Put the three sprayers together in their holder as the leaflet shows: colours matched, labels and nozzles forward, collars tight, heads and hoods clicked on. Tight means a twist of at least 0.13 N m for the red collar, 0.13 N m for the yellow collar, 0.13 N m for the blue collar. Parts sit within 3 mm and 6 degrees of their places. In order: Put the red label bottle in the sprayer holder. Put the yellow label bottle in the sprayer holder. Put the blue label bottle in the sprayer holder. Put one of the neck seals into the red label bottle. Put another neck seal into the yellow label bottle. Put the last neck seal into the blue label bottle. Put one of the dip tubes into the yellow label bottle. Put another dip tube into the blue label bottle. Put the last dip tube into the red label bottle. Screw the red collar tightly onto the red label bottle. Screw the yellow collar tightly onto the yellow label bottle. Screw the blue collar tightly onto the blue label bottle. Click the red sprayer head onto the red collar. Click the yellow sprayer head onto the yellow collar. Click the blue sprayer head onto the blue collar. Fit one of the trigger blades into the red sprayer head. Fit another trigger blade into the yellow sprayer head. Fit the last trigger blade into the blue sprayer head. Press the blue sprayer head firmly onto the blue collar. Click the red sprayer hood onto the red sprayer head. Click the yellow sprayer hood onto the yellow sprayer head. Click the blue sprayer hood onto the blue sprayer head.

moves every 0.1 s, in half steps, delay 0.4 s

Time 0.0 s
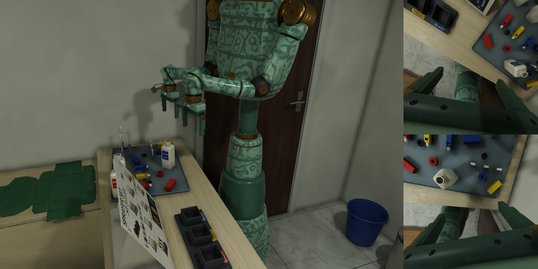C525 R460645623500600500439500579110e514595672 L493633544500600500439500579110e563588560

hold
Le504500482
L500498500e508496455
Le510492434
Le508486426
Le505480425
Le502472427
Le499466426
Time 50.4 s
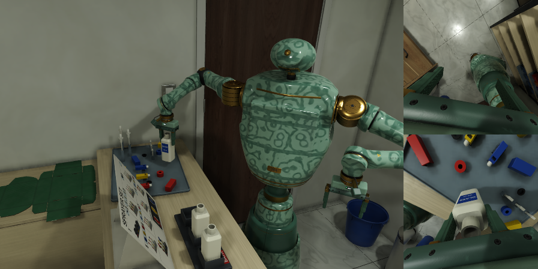C525 R459673594500600500408500540055e505599647 L631678468500600500410500544110e703618472

R534494394500434500500e422506447
R535496391500432500500e416510432
R534496394499434498500
R535496395499434498500
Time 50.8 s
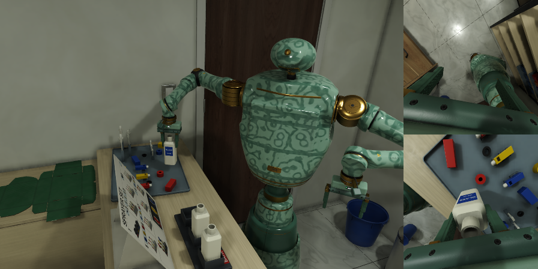C525 R465672576500600501400500502055e493600641 L631678468500600500410500544110e703618472

R536494397497432499500
R534492398497434499500
R532492394498434501500
R533494392498432501500
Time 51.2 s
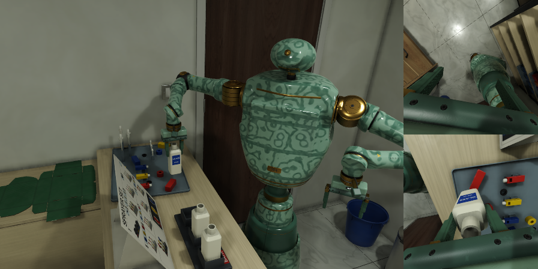C525 R472671553500600501411501454055e475601624 L631678468500600500410500544110e703618472

R534496389500432500500
R533494392499434498500e473498376
R531492397497434499500e485492383
R532492399497432499500
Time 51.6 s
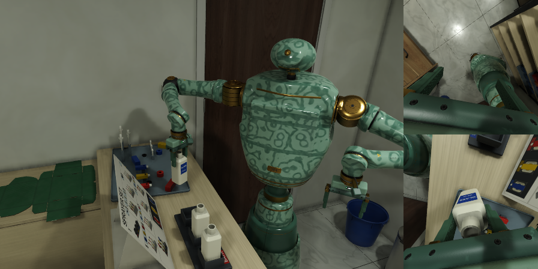C525 R480670531499600501444500417055e463602601 L631678468500600500410500544110e703618472

R532496399498434501500
R528494408498442501500
R524494422497450499500
R516506446497462499500
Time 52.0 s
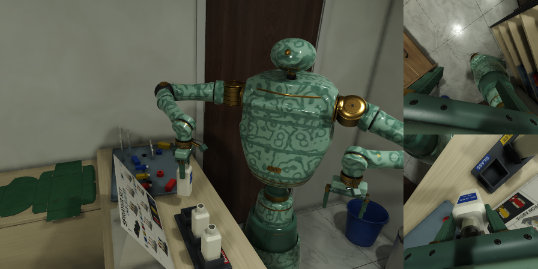C525 R487669509500600501490501400055e459602575 L631678468500600500410500544110e703618472

R508518464498476501500
R504522482498488501500
R502518495
R500510500
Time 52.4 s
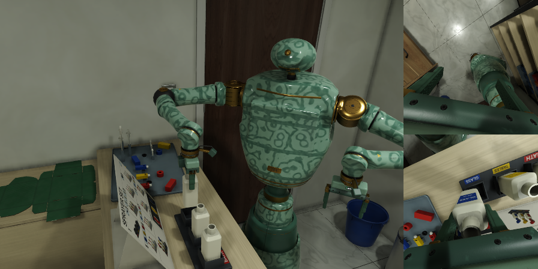C525 R493669492500600500527500404055e462603557 L631678468500600500410500544110e703618472

hold
hold
hold
R500506500
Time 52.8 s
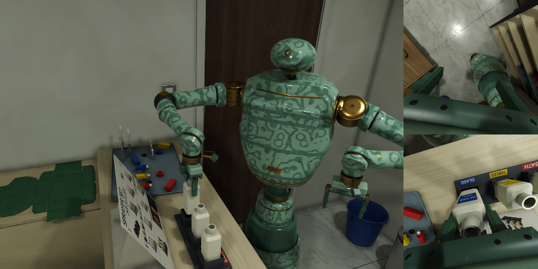C525 R493672490500600500533500405055e462605555 L631678468500600500410500544110e703618472

R499514498
R499516498500498500500
R499514498
R501510502500500500500
R501508502
